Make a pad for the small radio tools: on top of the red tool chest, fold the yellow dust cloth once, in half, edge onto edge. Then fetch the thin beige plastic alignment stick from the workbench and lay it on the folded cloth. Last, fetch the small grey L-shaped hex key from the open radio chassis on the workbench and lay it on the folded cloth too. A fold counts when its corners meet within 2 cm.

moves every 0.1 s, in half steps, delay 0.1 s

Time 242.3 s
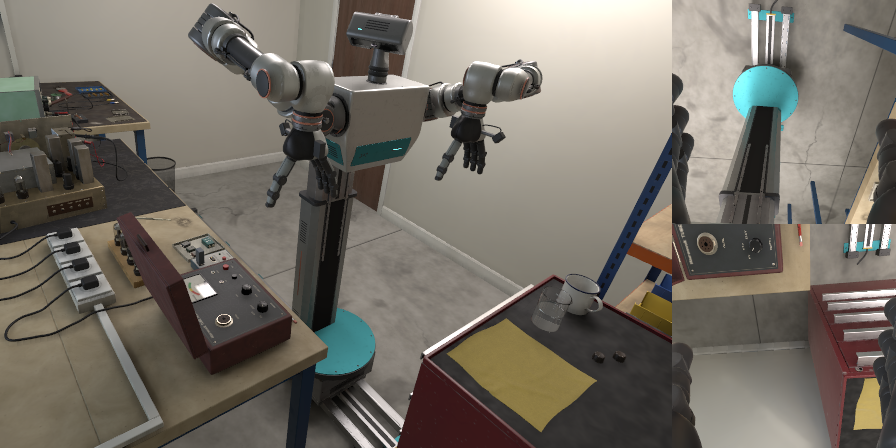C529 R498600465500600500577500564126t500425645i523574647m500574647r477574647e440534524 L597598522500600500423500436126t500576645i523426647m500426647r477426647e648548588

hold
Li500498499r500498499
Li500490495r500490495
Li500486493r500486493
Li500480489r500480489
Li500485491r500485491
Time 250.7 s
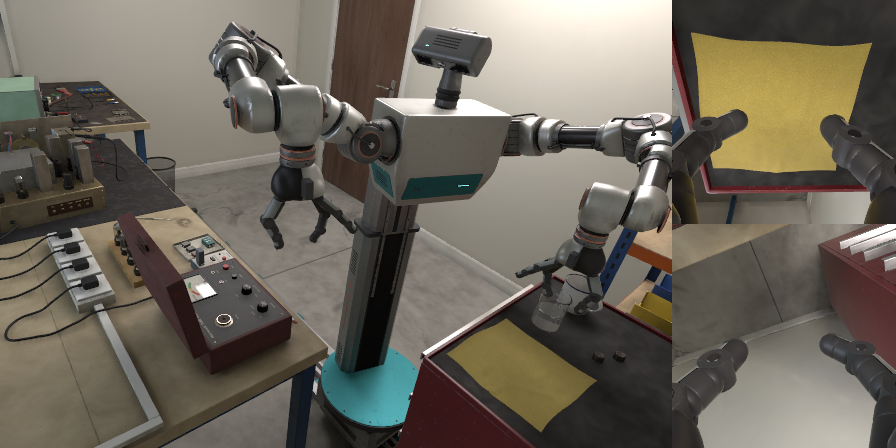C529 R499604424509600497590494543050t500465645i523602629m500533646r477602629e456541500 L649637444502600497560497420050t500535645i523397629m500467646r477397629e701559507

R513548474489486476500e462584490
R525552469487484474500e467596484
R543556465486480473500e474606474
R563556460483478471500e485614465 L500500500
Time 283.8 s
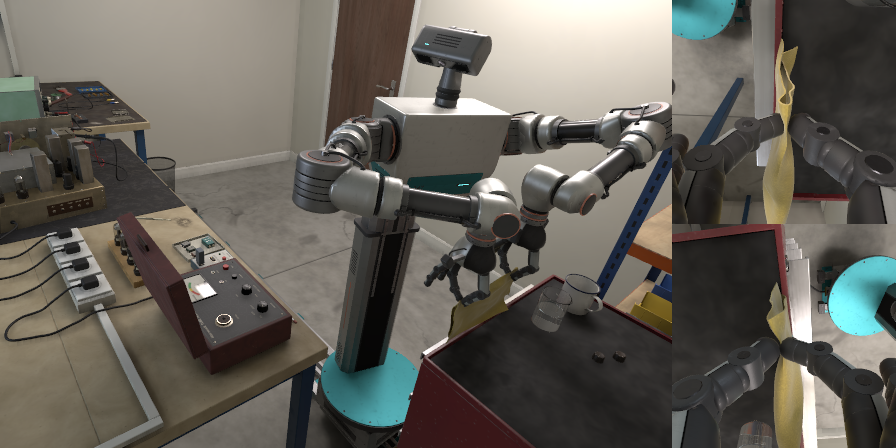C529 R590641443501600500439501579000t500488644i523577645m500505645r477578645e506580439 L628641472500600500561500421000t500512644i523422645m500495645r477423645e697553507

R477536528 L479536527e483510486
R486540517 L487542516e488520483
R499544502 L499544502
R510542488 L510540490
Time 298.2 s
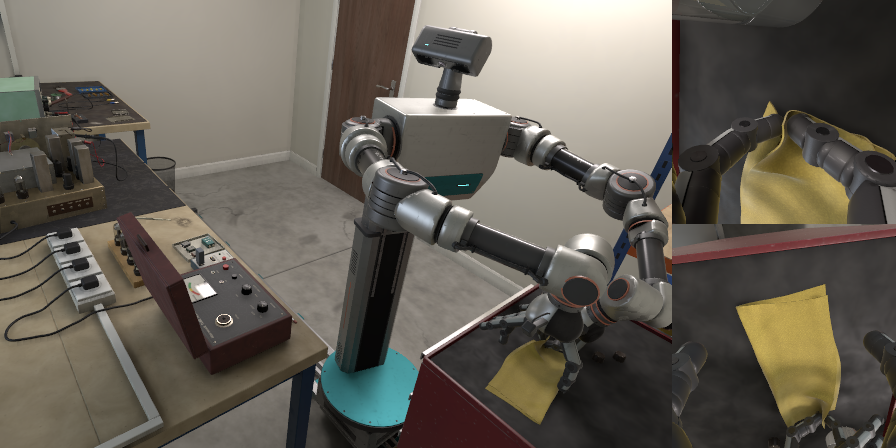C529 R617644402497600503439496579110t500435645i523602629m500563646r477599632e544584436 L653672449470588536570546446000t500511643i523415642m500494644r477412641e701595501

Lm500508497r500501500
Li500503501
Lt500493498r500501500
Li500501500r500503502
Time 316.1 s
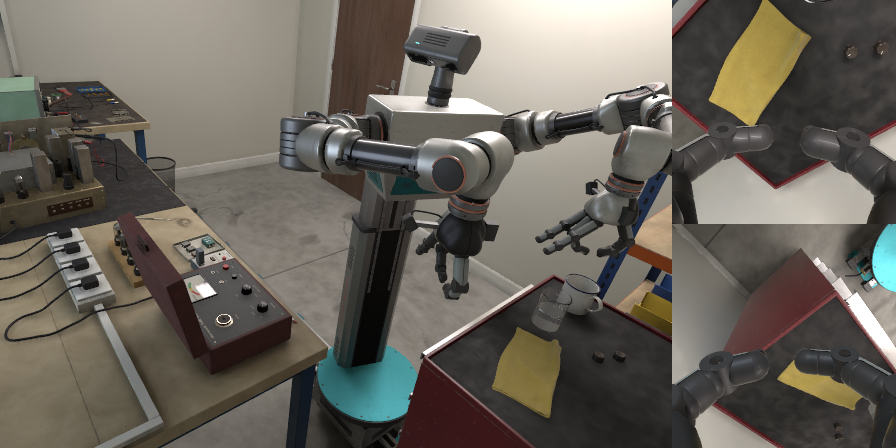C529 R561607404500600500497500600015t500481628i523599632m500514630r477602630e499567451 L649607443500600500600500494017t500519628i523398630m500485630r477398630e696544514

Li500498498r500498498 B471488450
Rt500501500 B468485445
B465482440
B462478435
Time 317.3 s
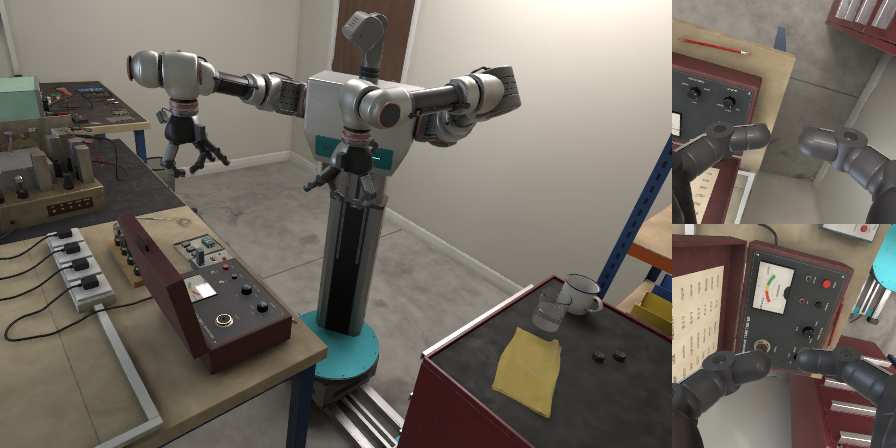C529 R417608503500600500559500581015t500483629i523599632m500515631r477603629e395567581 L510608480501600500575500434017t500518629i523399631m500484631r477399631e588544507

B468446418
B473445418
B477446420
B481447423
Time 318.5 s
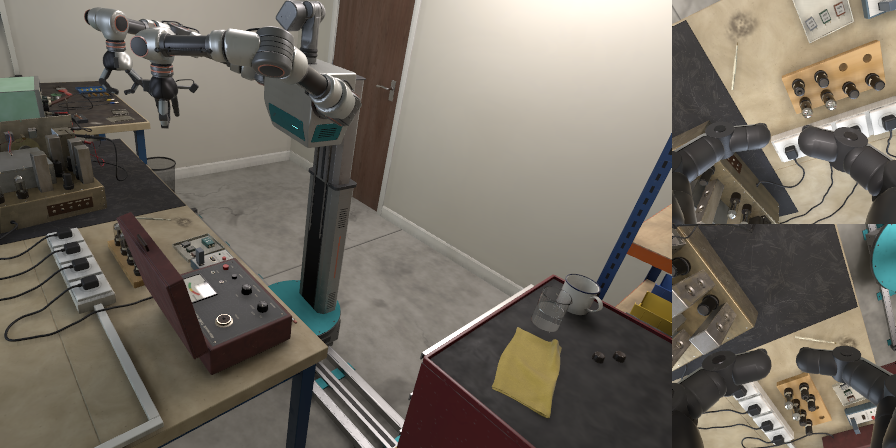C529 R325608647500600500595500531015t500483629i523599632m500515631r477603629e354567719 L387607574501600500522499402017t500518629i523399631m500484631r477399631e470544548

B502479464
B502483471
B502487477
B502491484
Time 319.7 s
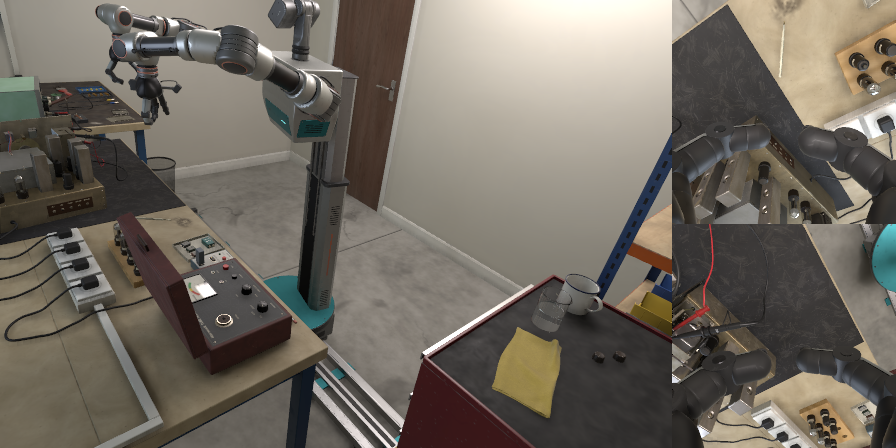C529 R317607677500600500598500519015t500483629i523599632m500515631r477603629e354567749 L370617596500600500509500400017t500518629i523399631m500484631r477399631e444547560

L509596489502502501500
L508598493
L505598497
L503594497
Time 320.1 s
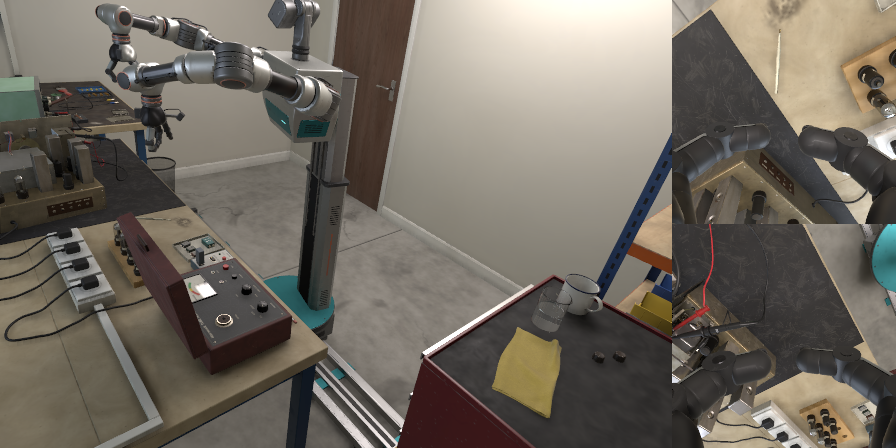C529 R317607677500600500598500519015t500483629i523599632m500515631r477603629e354567749 L372639594500600500508500400017t500518629i523399631m500484631r477399631e443556556

L503586497e486536499
L503564497
R502500501 L503542500
L503520500
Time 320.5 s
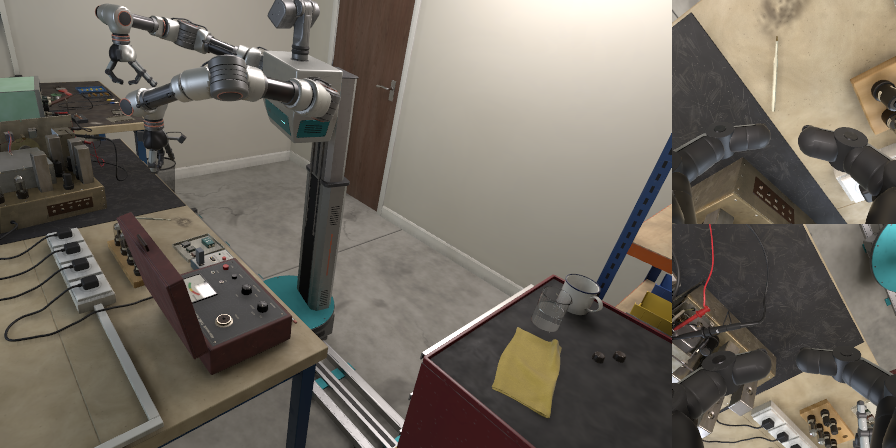C529 R317607677500600500598500519015t500483629i523599632m500515631r477603629e354567749 L372656593500600500508500400017t500518629i523399631m500484631r477399631e439565555

hold
L500500500
hold
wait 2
L497498500
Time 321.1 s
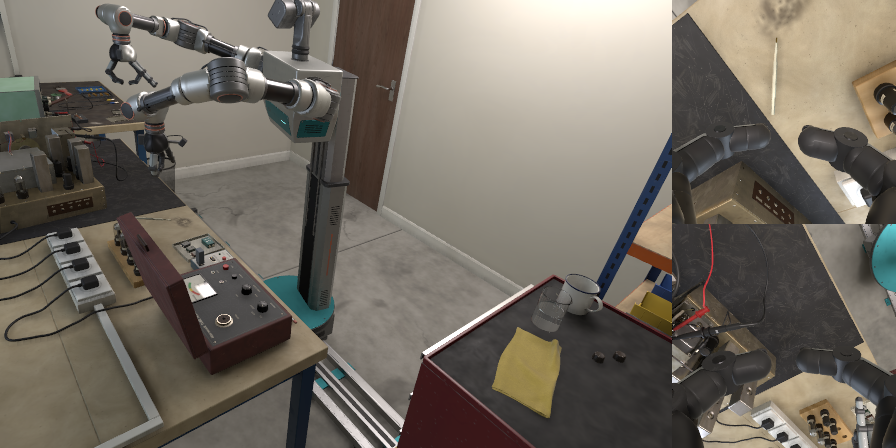C529 R317607677500600500598500519015t500483629i523599632m500515631r477603629e354567749 L373657593500600500508500400017t500518629i523399631m500484631r477399631e439566555

hold
hold
hold
L496516502
L490534502
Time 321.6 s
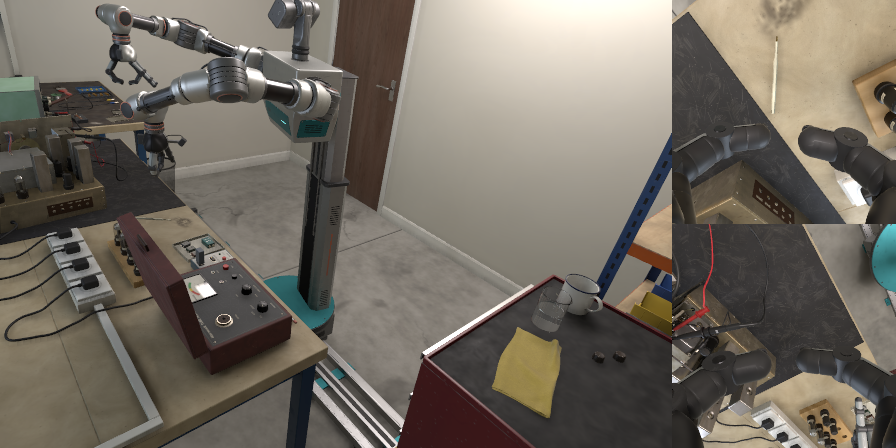C529 R317607677500600500598500519015t500483629i523599632m500515631r477603629e354567749 L372657593500600500508500400017t500518629i523399631m500484631r477399631e439566555

L485554503
L479570504e477554510
L476580504e477570510
L476584504e473570517
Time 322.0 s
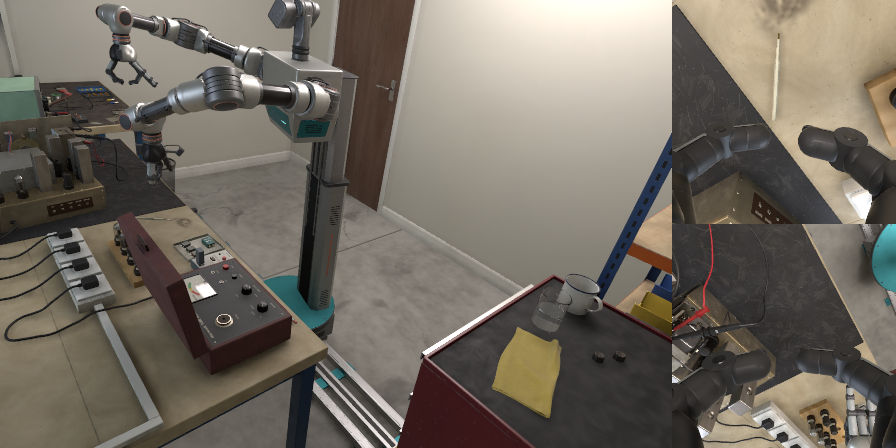C529 R317607677500600500598500519015t500483629i523599632m500515631r477603629e354567749 L368670594500600500508500400017t500518629i523399631m500484631r477399631e433578558

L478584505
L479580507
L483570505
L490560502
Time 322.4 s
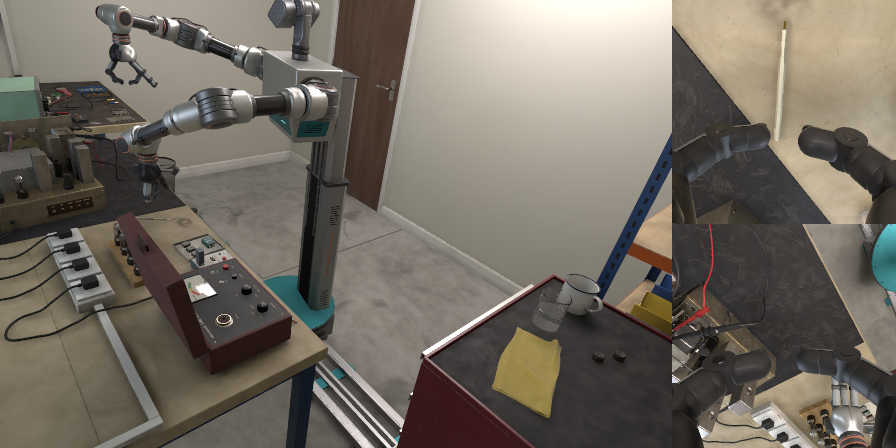C529 R317607677500600500598500519015t500483629i523599632m500515631r477603629e354567749 L364686595501600500508500400017t500518629i523399631m500484631r477399631e429589562

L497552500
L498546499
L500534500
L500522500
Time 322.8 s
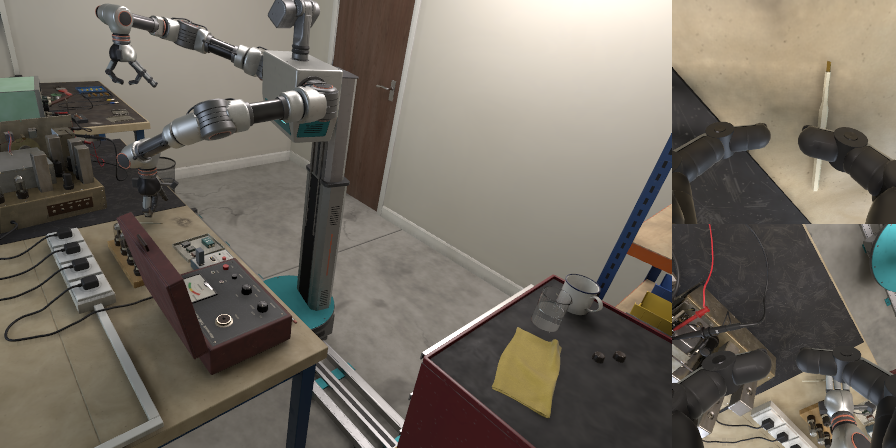C529 R317607677500600500598500519015t500483629i523599632m500515631r477603629e354567749 L363698595500600500508500400017t500518629i523399631m500484631r477399631e428598565

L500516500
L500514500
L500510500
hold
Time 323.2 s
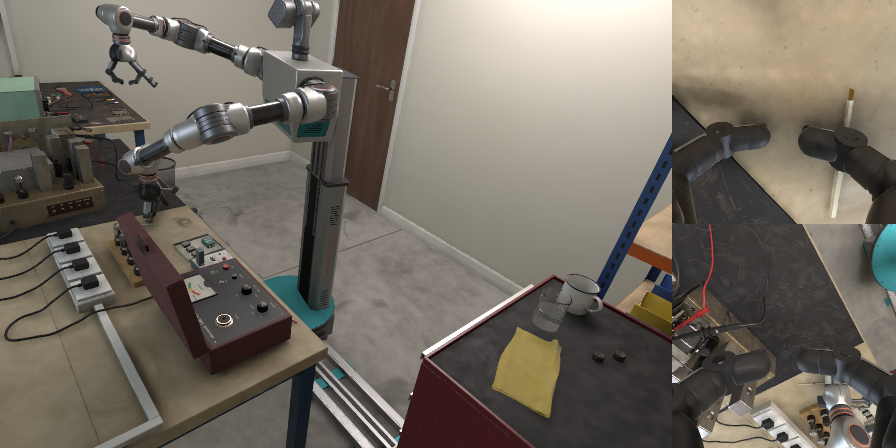C529 R317607677500600500598500519015t500483629i523599632m500515631r477603629e354567749 L363703595500600500508500400017t500518629i523399631m500484631r477399631e427600566

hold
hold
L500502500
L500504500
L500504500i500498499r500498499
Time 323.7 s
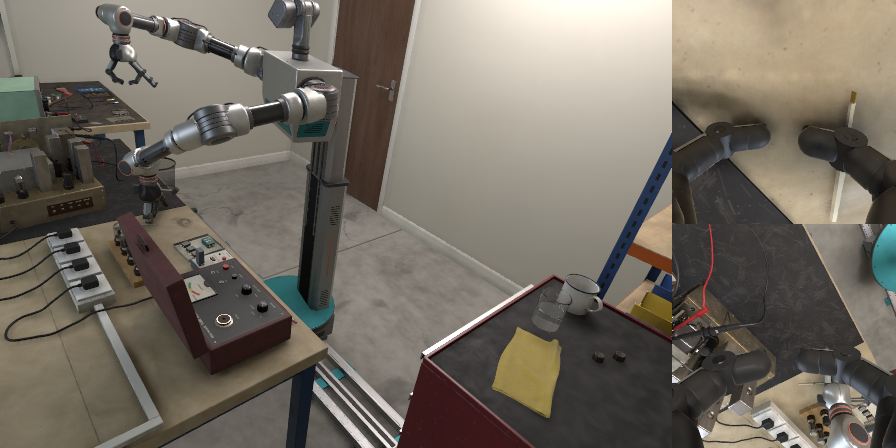C529 R317607677500600500598500519015t500483629i523599632m500515631r477603629e354567749 L363703595500600500508500400017t500518629i523399630m500484631r477399631e427601566

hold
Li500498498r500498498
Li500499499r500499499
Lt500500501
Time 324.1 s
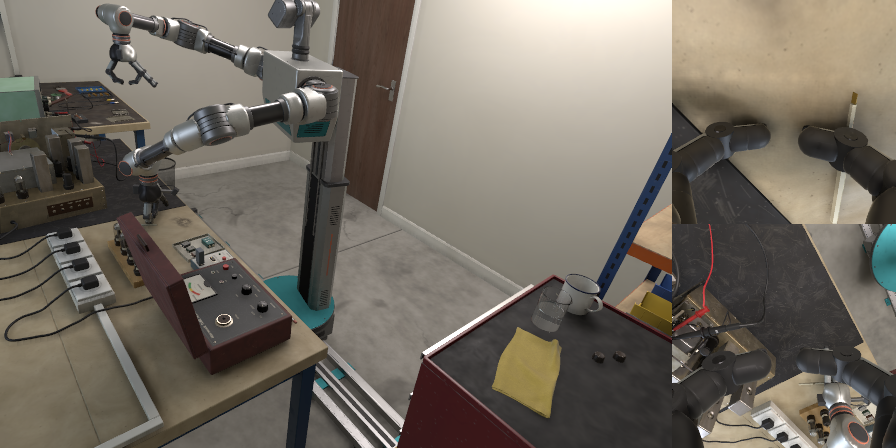C529 R317607677500600500598500519015t500483629i523599632m500515631r477603629e354567749 L363704595500600500508500400017t500518629i523397629m500484631r477397629e427601566

hold
L500500500
L500486500
L500470497500498500500
L490466484500496500500
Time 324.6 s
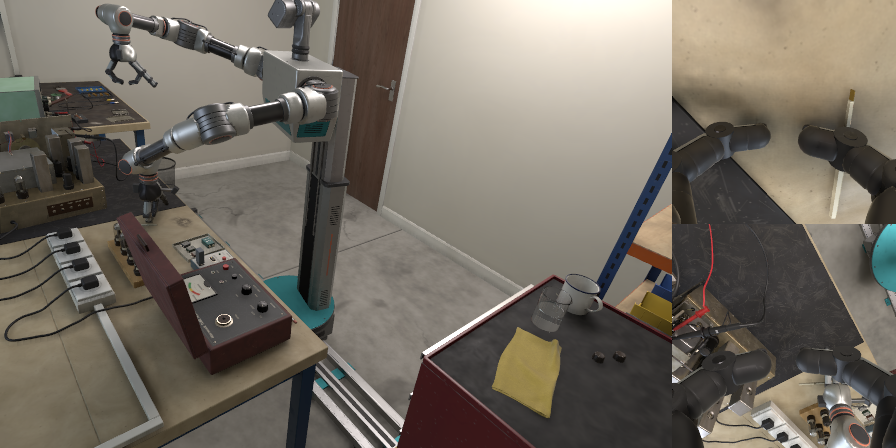C529 R317607677500600500598500519015t500483629i523599632m500515631r477603629e354567749 L363701595500600500509500400017t500518629i523397629m500484631r477397629e428599565

L477470471500492500500
L468482457500490500500
L463496447500488500500
L468512457500490500500
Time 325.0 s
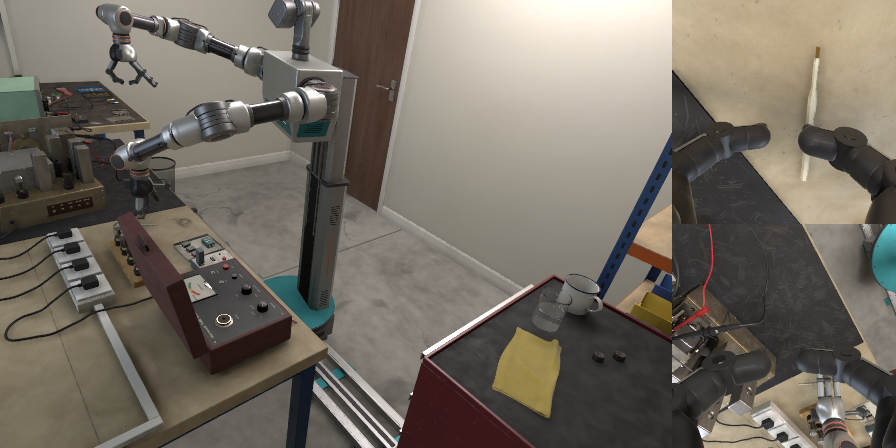C529 R317607677500600500598500519015t500483629i523599632m500515631r477603629e354567749 L356696586500600500516500401017t500518629i523397629m500484631r477397629e427600566

L479522472500492500500
L491526485
L498524496
L500522500
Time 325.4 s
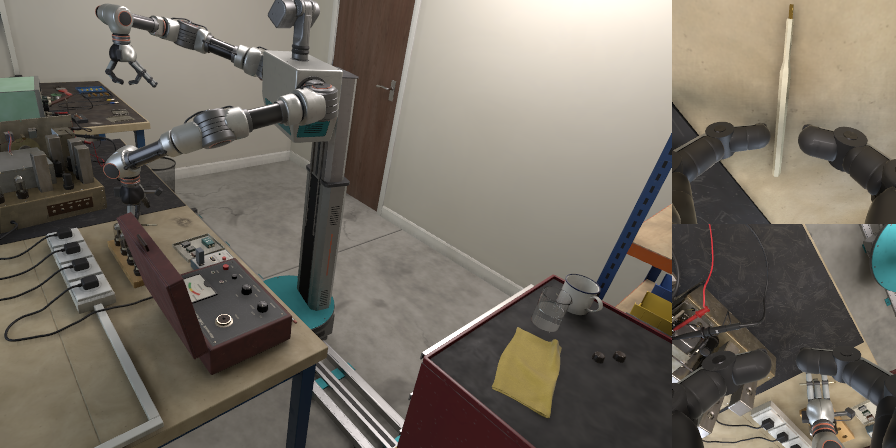C529 R317607677500600500598500519015t500483629i523599632m500515631r477603629e354567749 L354701582500600501520501402017t500518629i523397629m500484631r477397629e427605568

L500518500
L500512500
hold
hold
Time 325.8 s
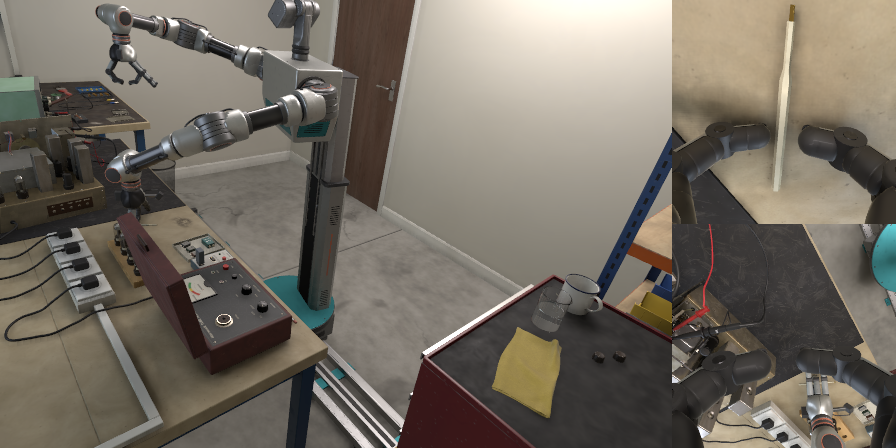C529 R317607677500600500598500519015t500483629i523599632m500515631r477603629e354567749 L354704582500600500519500402017t500518629i523397628m500484631r477397629e426607570

Lt500495500m500505500
hold
Lm500505500
Lt500496500m500505500
Lm500505500
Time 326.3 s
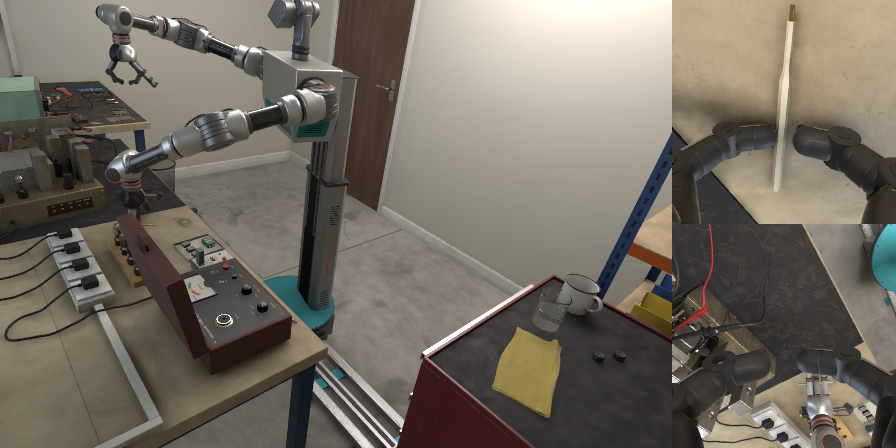C529 R317607677500600500598500519015t500483629i523599632m500515631r477603629e354567749 L354704582500600500519500402008t500514629i523397628m500489631r477397629e426607570

Lt500497500m500505500
Lt500496500m500505500
Lt500498500m500501500
Lt500499499i500502502m500503498r500502502
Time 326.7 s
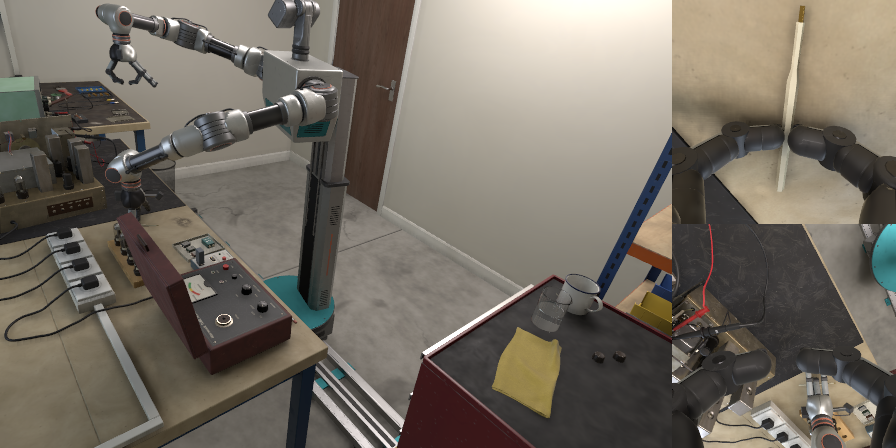C529 R317607677500600500598500519015t500483629i523599632m500515631r477603629e354567749 L354704582500600500519500402001t500511629i523397628m500493631r477397629e426607570

Lt500498498i500506505m500505497r500506505
L500500500m500505497
L500492500t500497498i500506505m500506497r500506505
L500486497i500506505r500506505
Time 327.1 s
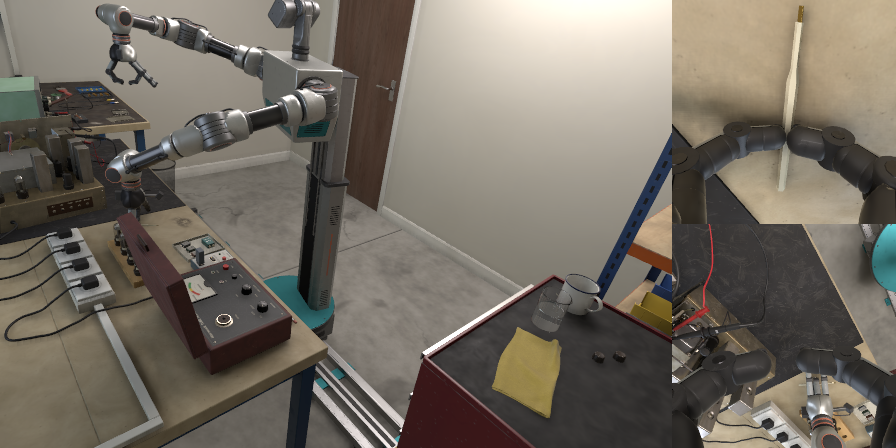C529 R317607677500600500598500519015t500483629i523599632m500515631r477603629e354567749 L354704583500600501519501402000t500511629i523399630m500494630r477399630e426607570

L498482499i500506505r500506505
L500480500i500506505m500505497r500506505
L500478500i500507505r500507505
L500470500
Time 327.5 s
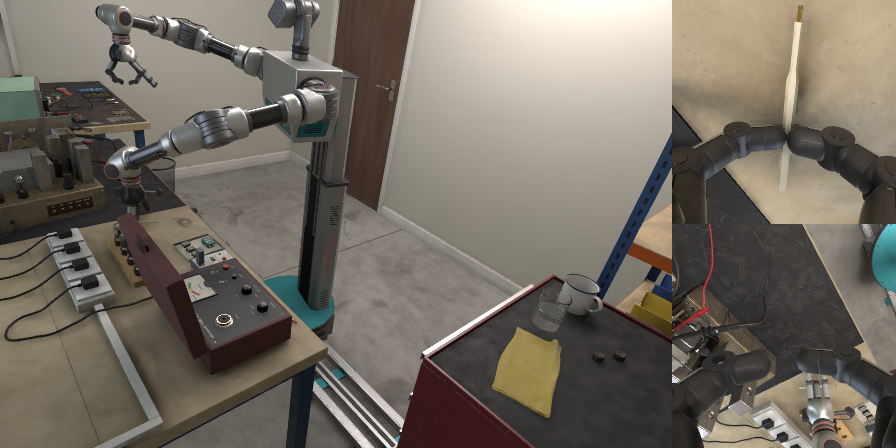C529 R317607677500600500598500519015t500483629i523599632m500515631r477603629e354567749 L354700582500600500520500402000t500511629i523406636m500494631r477406636e427604568

L500458500i500502501r500502501
L500440503i500502501r500502501
L501422508500504500500i500503501r500502501
L503410515500510500500i500504502r500503502
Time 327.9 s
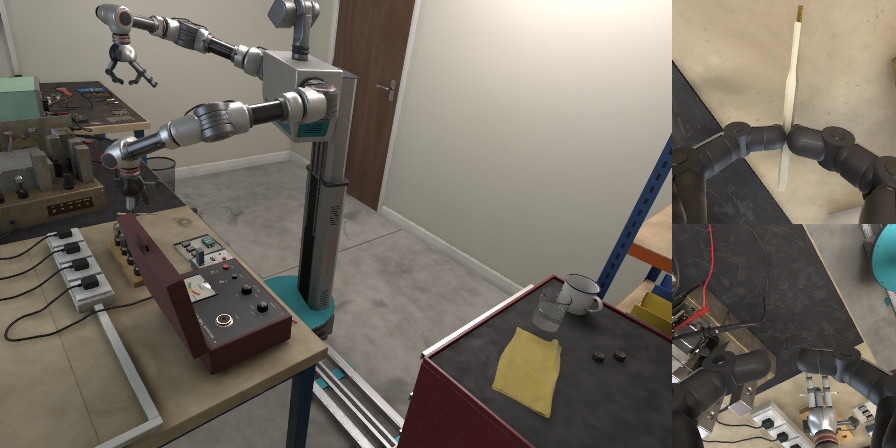C529 R317607677500600500598500519015t500483629i523599632m500515631r477603629e354567749 L354691582500600500519500402000t500511629i523411640m500494630r477411640e427597565

L506404525501516498500i500504502r500503502
L508400532501518498500i500504502e507428495
L508398535500520497500e508430499
L506400533500520497500e507436503
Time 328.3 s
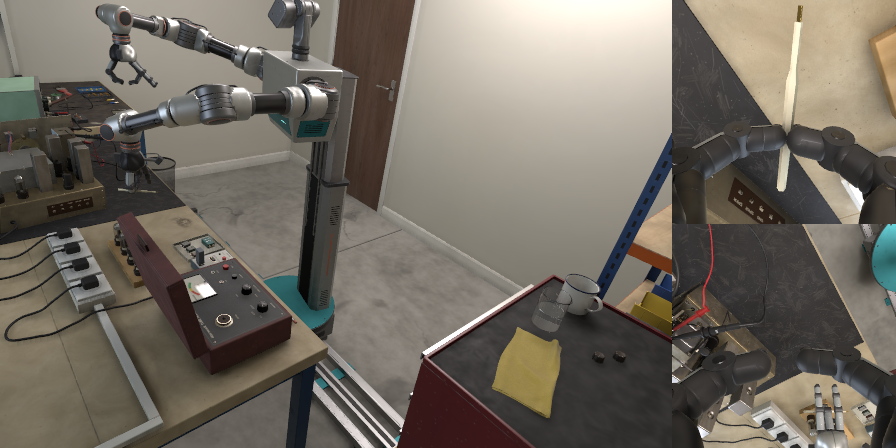C529 R317607677500600500598500519015t500483629i523599632m500515631r477603629e354567749 L355670587499600500509500400000t500511629i523416642m500494630r477414642e429583563

L506400533501520498500e506442505
L508400535501520498500
L510402536501518498500
L509404540501520498500
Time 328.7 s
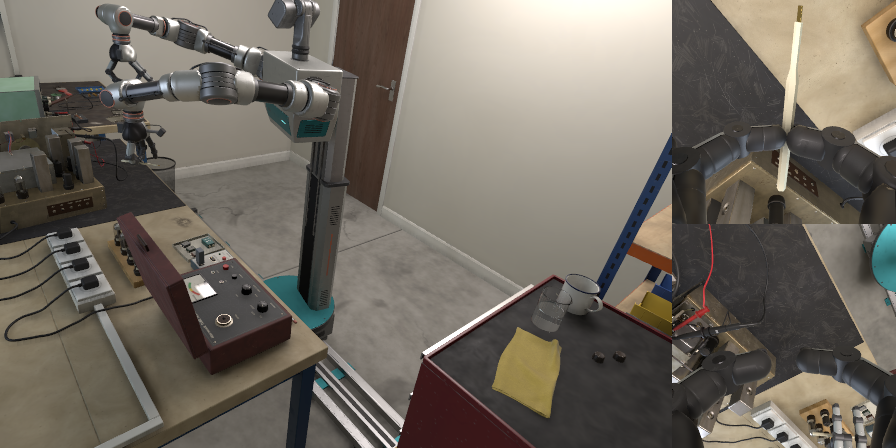C529 R317607677500600500598500519015t500483629i523599632m500515631r477603629e354567749 L357647595499600500493500400000t500511629i523418643m500494630r477415642e431569563

L509408546504524498500
L510412554505528497500
L511418560508532496500
L513424564511534496500
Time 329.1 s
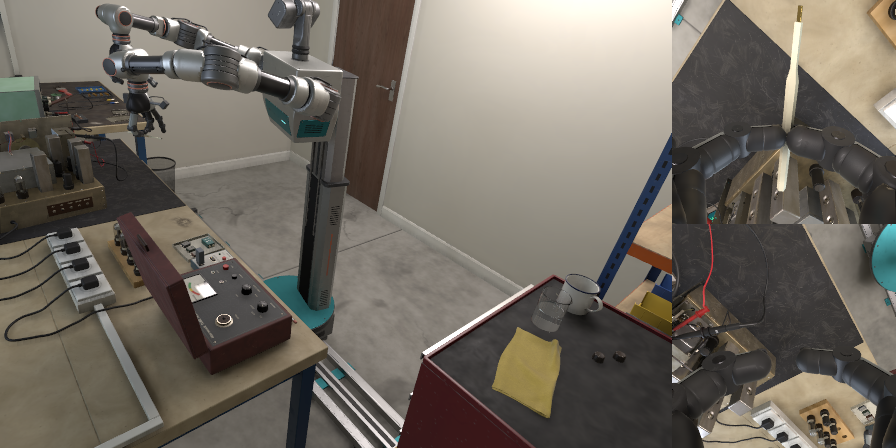C529 R317607677500600500598500519015t500483629i523599632m500515631r477603629e354567749 L359626605500600502475502403000t500511629i523418643m500494630r477415642e432559566

L514428562509532495500
L512440556509528495500
L510456542508520496500
L506474525504512498500
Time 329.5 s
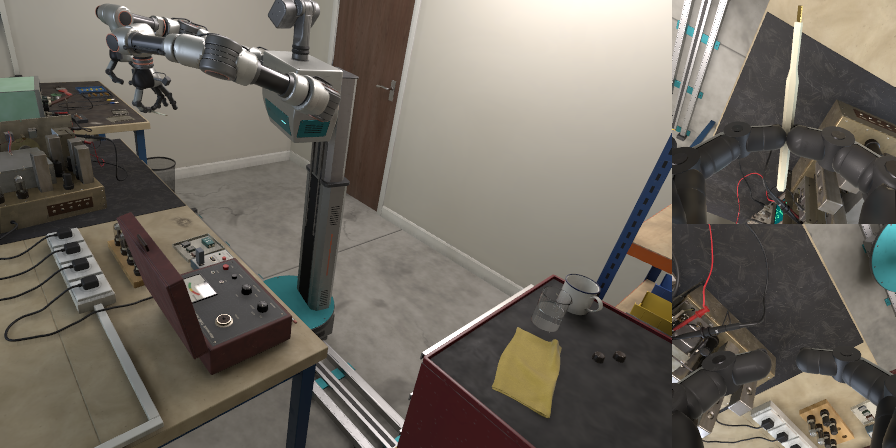C529 R317607677500600500598500519015t500483629i523599632m500515631r477603629e354567749 L362611619505599509453510412000t500511629i523418643m500494630r477415642e431554571

L501490511
hold
hold
hold
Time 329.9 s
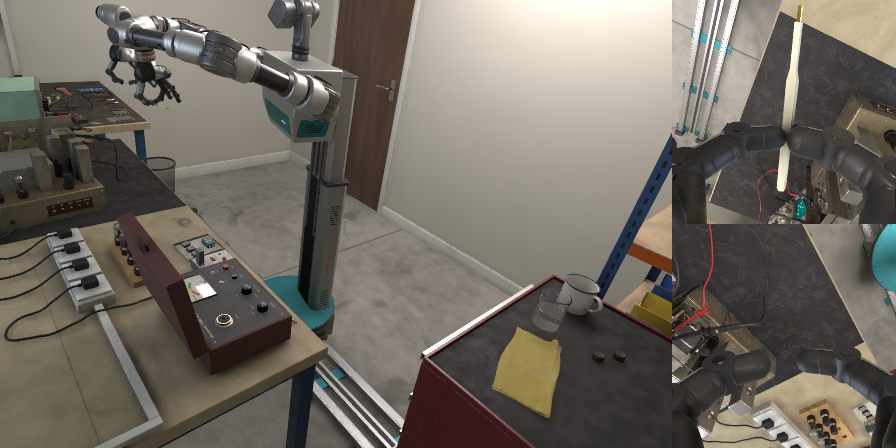C529 R317607677500600500598500519015t500483629i523599632m500515631r477603629e354567749 L363607622506599510448512415000t500511629i523418643m500494630r477415642e430553573

hold
R498500499 L500500497 B501499502
B502494510
B503487522
B504480535
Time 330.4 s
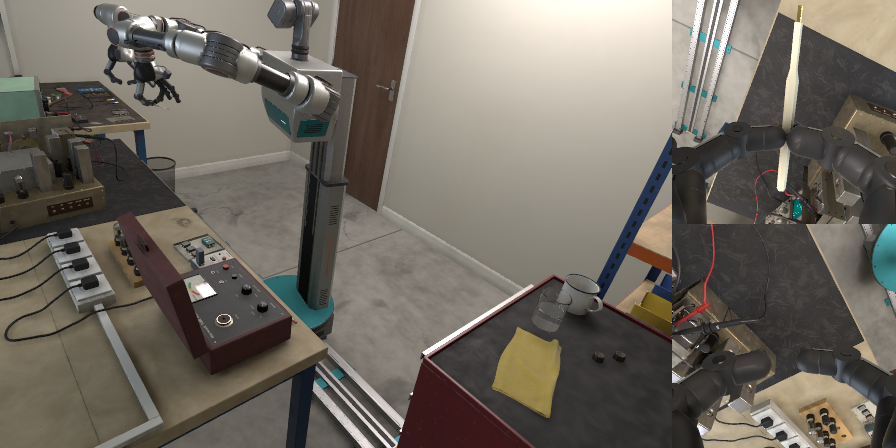C529 R315607673500600500598500522015t500483629i523599632m500515631r477603629e350567746 L363607619506599511451512414000t500511629i523418643m500494630r477415642e432553573

B505474546
B505469556
B504464564
B503459569
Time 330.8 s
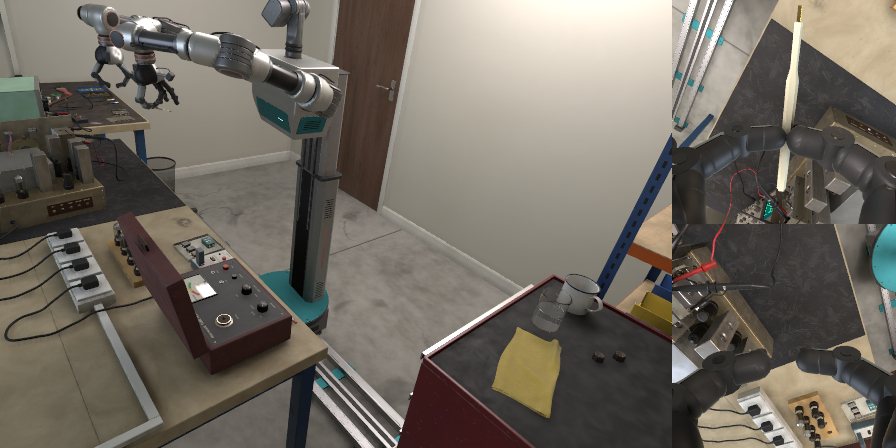C529 R311607656500600500593500538015t500483629i523599632m500515631r477603629e334567733 L367607611504599511466512407000t500511629i523418643m500494630r477415642e444553576

B501457573
B499456575
B496457574
B494459571
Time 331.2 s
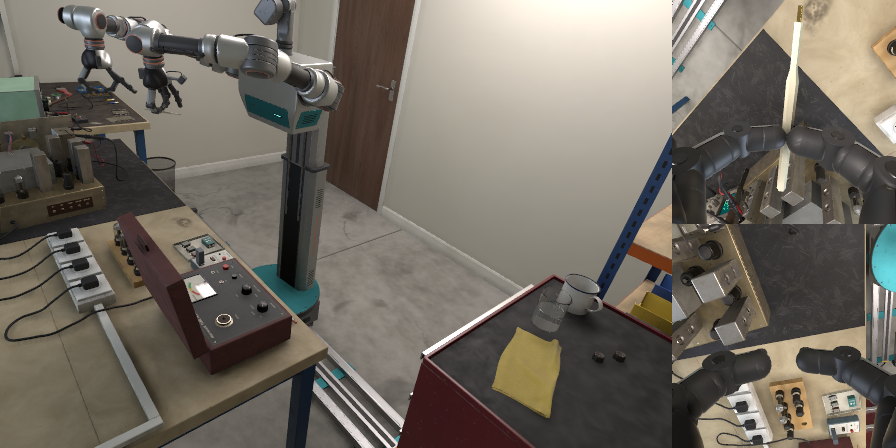C529 R312608636500600500583500555015t500483629i523599632m500515631r477603629e321567719 L376607603502599512485512402000t500511629i523418643m500494630r477415642e456553583

B493462566
B491467559
L500500500 B491473550
R502498501 B492479540
